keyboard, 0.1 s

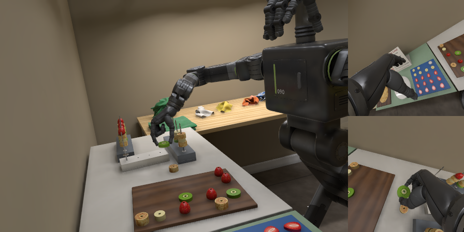R -86 340 1024, 2 93 -38, -100 0 -5, 22, tips 15 21 124, 15 72 126, 6 45 63, -10 42 57, -22 42 51. L 232 -4 559, 0 100 0, 93 0 36, 96, tips 15 12 123, 21 -106 124, 4 -106 125, -13 -107 122, -28 -104 102. Base. Camera 480, -3 23 97, 99 13 0

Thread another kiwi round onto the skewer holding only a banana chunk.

R> d3 r9 w20 e2 x15
